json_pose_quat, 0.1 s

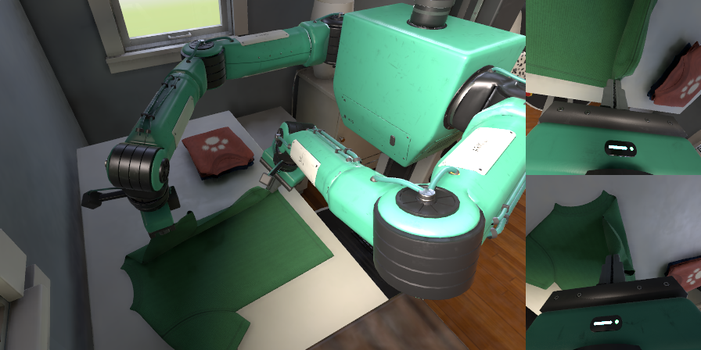R 697 -20 118, -2 -22 -98, -6 -97 22, 2. L 396 -64 52, 8 -33 -94, 25 -91 34, 2. Base. Camera 711 434 628, -37 -64 -67, -87 50 0
{"right": {"position": [0.697, -0.020, 0.118], "rotation": [0.111, 0.993, -0.032, -0.007], "gripper": 0.002}, "left": {"position": [0.396, -0.064, 0.052], "rotation": [0.172, 0.976, 0.129, 0.018], "gripper": 0.002}, "base": [0.000, 0.000, 0.000]}

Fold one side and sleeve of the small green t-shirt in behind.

{"right": {"position": [0.696, -0.012, 0.116], "rotation": [0.116, 0.992, -0.041, -0.007], "gripper": 0.000}, "left": {"position": [0.395, -0.063, 0.053], "rotation": [0.177, 0.972, 0.151, 0.022], "gripper": 0.006}}
